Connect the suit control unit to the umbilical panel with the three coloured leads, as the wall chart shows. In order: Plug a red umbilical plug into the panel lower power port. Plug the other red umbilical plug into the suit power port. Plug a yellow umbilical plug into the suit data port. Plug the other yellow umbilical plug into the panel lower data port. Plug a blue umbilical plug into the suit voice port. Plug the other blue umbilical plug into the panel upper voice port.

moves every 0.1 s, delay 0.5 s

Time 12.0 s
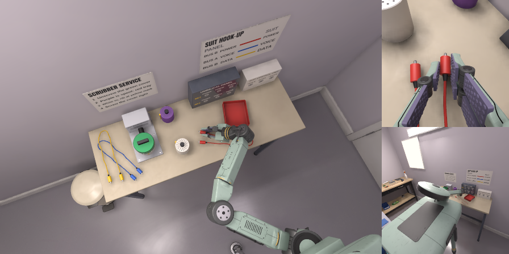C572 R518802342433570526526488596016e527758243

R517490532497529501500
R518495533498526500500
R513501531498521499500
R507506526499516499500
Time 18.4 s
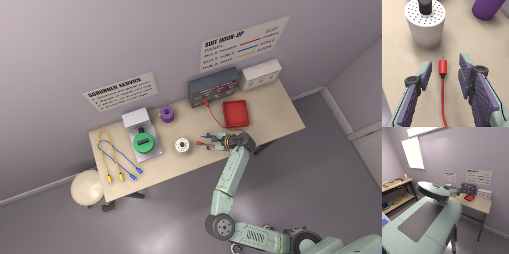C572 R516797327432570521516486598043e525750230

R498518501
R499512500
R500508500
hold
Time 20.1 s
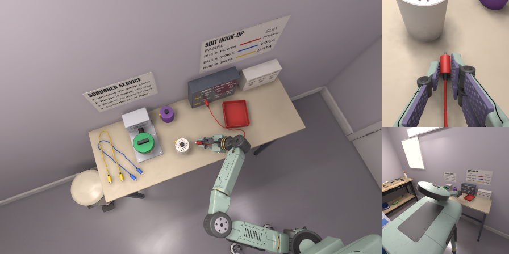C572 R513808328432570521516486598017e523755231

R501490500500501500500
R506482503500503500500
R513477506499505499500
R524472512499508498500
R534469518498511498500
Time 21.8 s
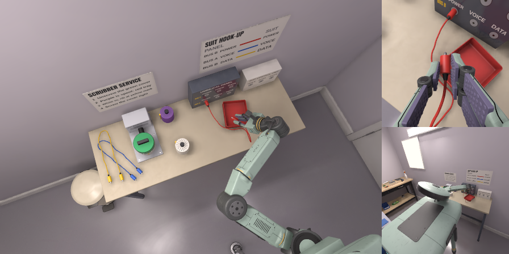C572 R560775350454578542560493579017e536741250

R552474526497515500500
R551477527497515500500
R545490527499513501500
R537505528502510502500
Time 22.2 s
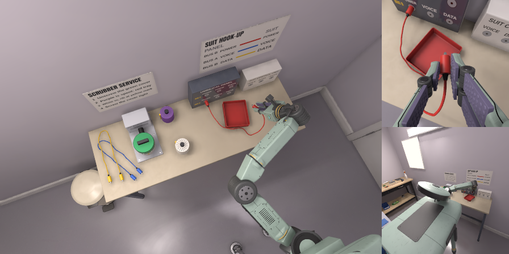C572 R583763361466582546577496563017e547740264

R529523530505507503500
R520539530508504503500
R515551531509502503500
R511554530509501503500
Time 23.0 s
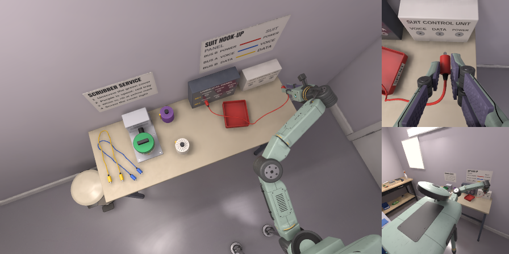C572 R617765384478580556593500537017e574739284

R496519516
R496511510
R497505505
hold
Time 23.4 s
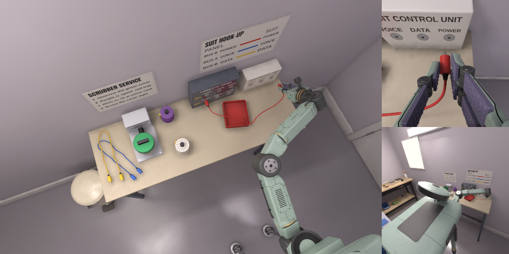C572 R621785397475573564594501535017e577750289

hold
hold
R498503504501501500500
R497505509
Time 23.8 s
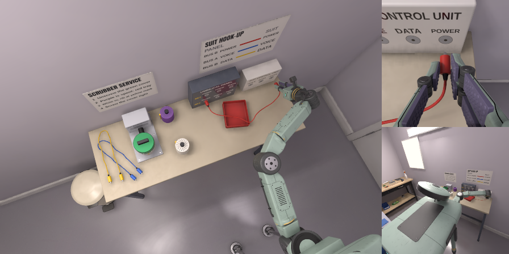C572 R620792403476571566594501534017e579756292

R496507511501501500500
R497506510
R497504509
R497501507501500500500
R497500507
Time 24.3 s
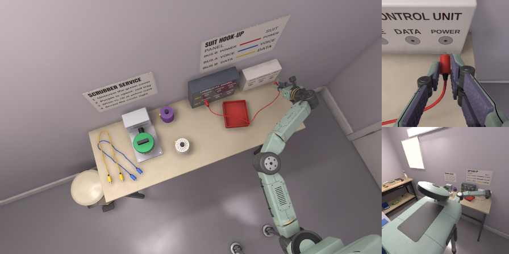C572 R620793404476571566594500533017e579756292

R498499507
R498500507
R497500507
R497500509
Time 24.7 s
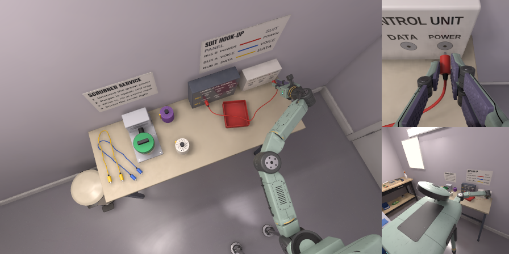C572 R618795408477570567595500533017e581759293

R496501510
R496501509
hold
R499500503
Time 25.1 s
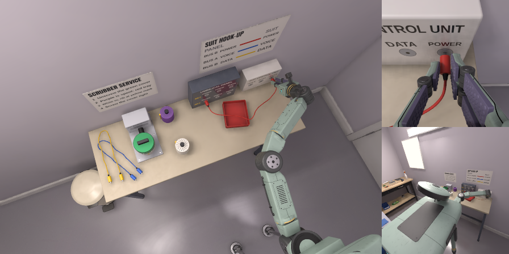C572 R617795411477570567594500533017e583759294

R500500500
R500500499
R501500498
hold
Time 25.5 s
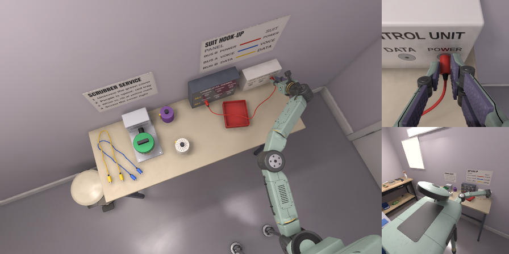C572 R616795413477571567594500533017e585760295

hold
R501499498499500500517
hold
R500499499500500500500
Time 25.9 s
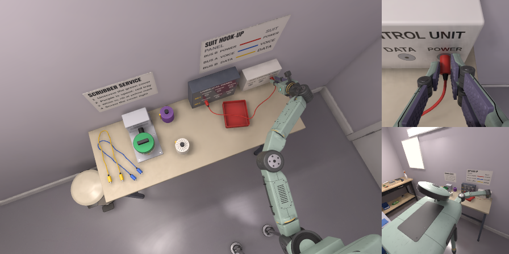C572 R616795413477570568595500533017e584760294

hold
hold
hold
hold
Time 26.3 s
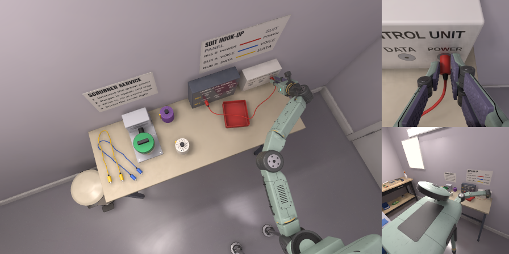C572 R616795413477570568595500533018e584760294

hold
R501497498500502500500
R502492495500504500500
R503485490500507500500
R505480485500510500500
R505475479500516499500
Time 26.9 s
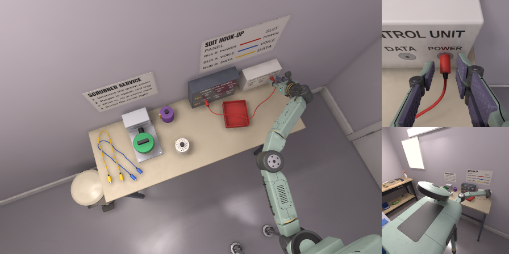C572 R617795413477570568595500533034e584760294

R505473474500521499503
R504472469500525499500
R504474467499527498505
R503474465499529498500e463508477
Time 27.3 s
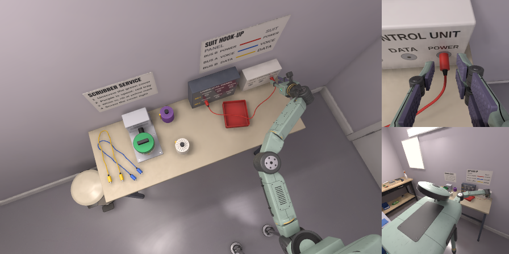C572 R618791410482570569597500525034e580758293

R503474464499530498500
R503474464499530498500
R504474464499530498503
R504475464498530498500
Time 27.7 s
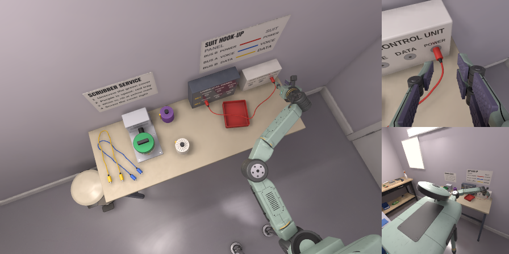C572 R619780398505569572600499494038e565754285

R503475465498530498500
R503477468498528498500
R502480472498524499500
R502486480499517499500
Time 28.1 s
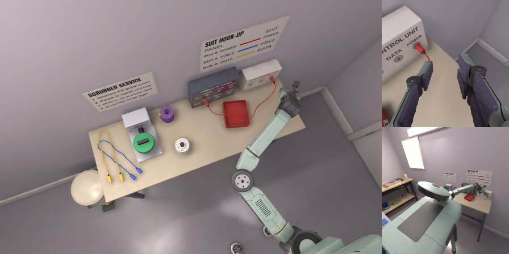C572 R620768383535569563589497454040e551757276

R502491487499511499500
R501497494499505500500
hold
hold
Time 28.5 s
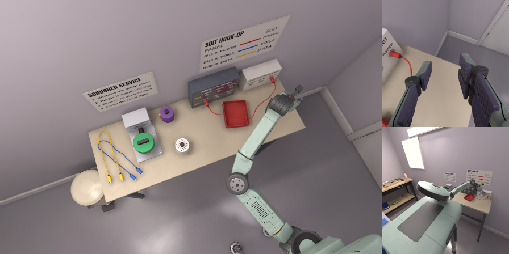C572 R621758368558569542563494422042e547760274

hold
B501501500
B501504500
B502506500
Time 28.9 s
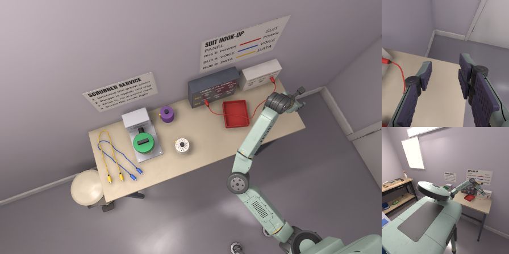C572 R622755364564570533552493415042e548760274

B503508500
B504511500
R500500500 B505513500
B506516500
B507518500
B508520500
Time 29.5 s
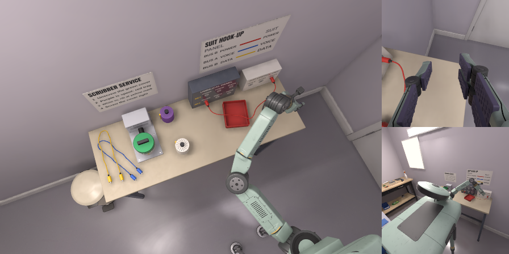C572 R620755363564570533552493415042e547760274

B509522500
B510525500
B510527500
B511528500
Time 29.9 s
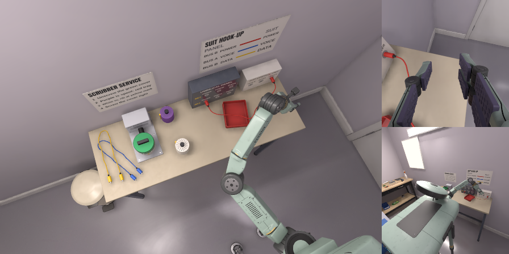C572 R614755363564570533552493415042e541760274

B512530500
B512532500
B513535501
B514535501
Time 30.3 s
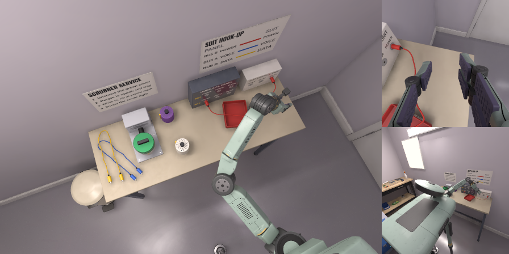C572 R604755362564570533552493415042e531760273

B515537500
B515538500
B515541500
B516541500
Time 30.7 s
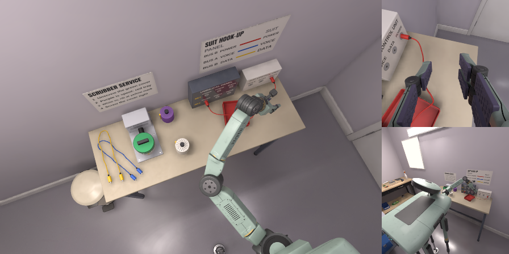C572 R591755361564570533552493415042e517760272

B517543500
B517543500
B517545500
B517546500
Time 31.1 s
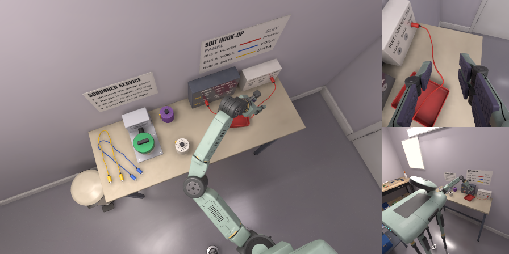C572 R573755360564570533552493415042e500760271

B517545501
B518546500
B518547500
B518548500
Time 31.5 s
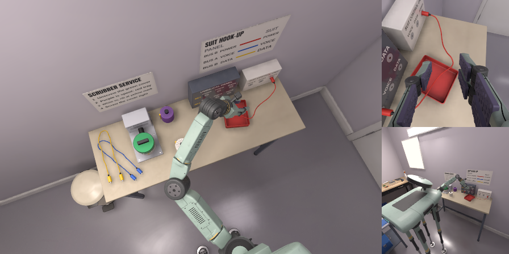C572 R554755358564570533552493415042e481760269

B519548501
B519547500
B518546500
B517546500
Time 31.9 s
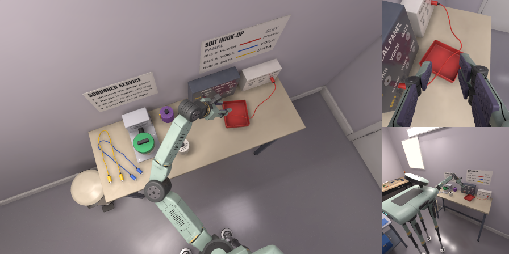C572 R533755356564570533552493415042e460760267

B518546500
B518546500
B517545500
B517544500
